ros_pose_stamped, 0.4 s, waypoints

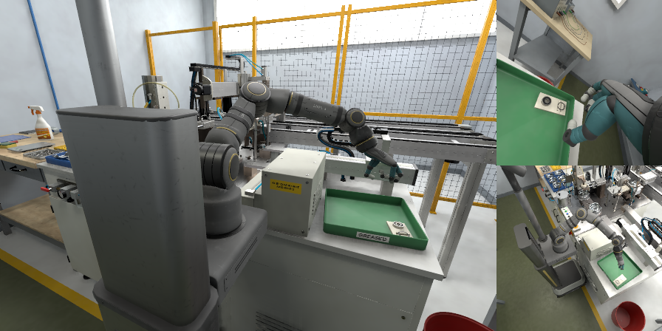R 402 -396 171, 3 -4 -100, -26 -96 3, 26, tips 13 13 90, 13 66 91, 5 36 63. Base. Camera -389 -298 470, 85 40 -34, 42 -91 0
pose: {position: {x: 0.4025, y: -0.3963, z: 0.1707}, orientation: {x: 0.991, y: -0.133, z: 0.016, w: 0.016}}
gripper: {position: 0.0263}
thumb: {thumb_x: 0.0133, thumb_y: 0.0125, thumb_z: 0.0905}
index: {index_x: 0.0134, index_y: 0.0663, index_z: 0.0915}
middle: {middle_x: 0.0052, middle_y: 0.0364, middle_z: 0.0626}
base: {forward: 0.0000, left: 0.0000, turn_left: 0.000}

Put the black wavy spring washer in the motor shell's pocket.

pose: {position: {x: 0.3947, y: -0.4748, z: 0.0573}, orientation: {x: 0.940, y: -0.342, z: 0.002, w: -0.001}}
thumb: {thumb_x: 0.0133, thumb_y: 0.0125, thumb_z: 0.0904}
index: {index_x: 0.0134, index_y: 0.0657, index_z: 0.0916}
middle: {middle_x: 0.0052, middle_y: 0.0364, middle_z: 0.0627}
base: {forward: 0.0002, left: -0.0001, turn_left: 0.000}
